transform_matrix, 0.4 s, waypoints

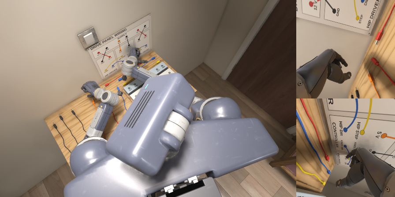R 691 -108 89, 27 -77 -57, 94 34 0, 57, tips 15 -2 124, 15 95 125, 6 44 74, -10 40 67, -22 39 60. L 536 267 93, 20 65 -73, -95 -5 -31, 10, tips 15 -29 125, 15 -64 126, 6 -44 74, -10 -40 66, -22 -39 59. Base. Camera -44 61 957, 44 -12 -89, -32 -95 -3
right matrix: -0.195 0.942 0.274 0.691 0.538 0.336 -0.773 -0.108 -0.820 -0.004 -0.573 0.089; gripper: 0.057; thumb: 0.015 -0.002 0.124; index: 0.015 0.095 0.125; middle: 0.006 0.044 0.074; ring: -0.010 0.040 0.067; little: -0.022 0.039 0.060
left matrix: 0.237 -0.950 0.201 0.536 -0.760 -0.053 0.648 0.267 -0.605 -0.306 -0.735 0.093; gripper: 0.010; thumb: 0.015 -0.029 0.125; index: 0.015 -0.064 0.126; middle: 0.006 -0.044 0.074; ring: -0.010 -0.040 0.066; little: -0.022 -0.039 0.059
base: 0.000 0.000 0.000

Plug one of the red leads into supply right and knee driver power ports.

right matrix: -0.195 0.941 0.277 0.704 0.538 0.339 -0.772 -0.099 -0.820 -0.001 -0.572 0.042; gripper: 0.029; thumb: 0.015 0.018 0.124; index: 0.015 0.073 0.126; little: -0.021 0.039 0.060
left matrix: 0.171 -0.978 0.121 0.530 -0.760 -0.053 0.647 0.233 -0.627 -0.203 -0.752 0.085; gripper: 0.011; index: 0.015 -0.065 0.126; ring: -0.010 -0.041 0.066; little: -0.021 -0.039 0.059
